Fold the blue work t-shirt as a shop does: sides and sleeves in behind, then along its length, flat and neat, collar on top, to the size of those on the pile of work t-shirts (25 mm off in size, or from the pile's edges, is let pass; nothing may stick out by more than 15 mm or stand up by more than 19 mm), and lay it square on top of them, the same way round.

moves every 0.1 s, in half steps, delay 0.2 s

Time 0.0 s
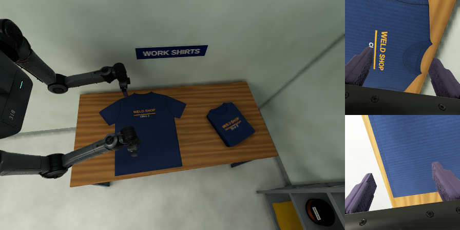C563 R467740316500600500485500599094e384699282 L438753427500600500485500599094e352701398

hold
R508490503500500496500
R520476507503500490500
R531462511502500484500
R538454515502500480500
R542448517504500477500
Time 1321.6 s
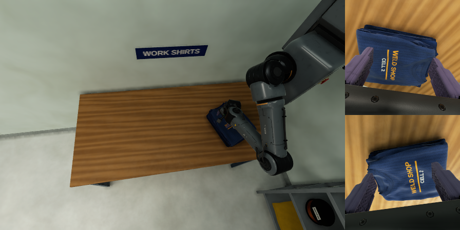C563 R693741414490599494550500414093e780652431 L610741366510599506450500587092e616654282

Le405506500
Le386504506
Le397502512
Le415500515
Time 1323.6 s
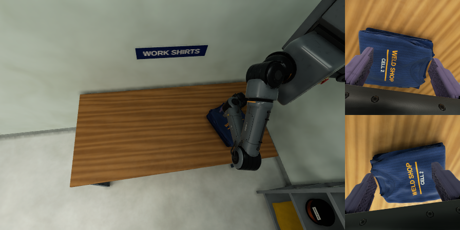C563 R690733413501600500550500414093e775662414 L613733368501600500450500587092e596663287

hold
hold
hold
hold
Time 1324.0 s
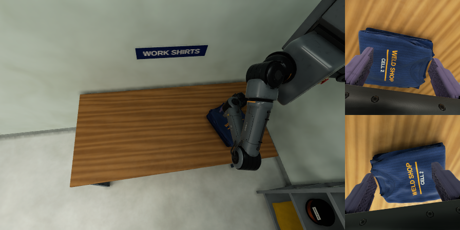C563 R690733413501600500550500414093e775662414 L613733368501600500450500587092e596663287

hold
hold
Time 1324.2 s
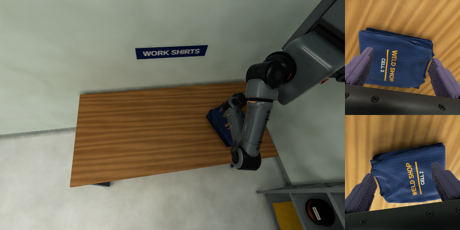C563 R690733413501600500550500414093e775662414 L613733368501600500450500586092e595663287

hold
hold
hold
hold
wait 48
done
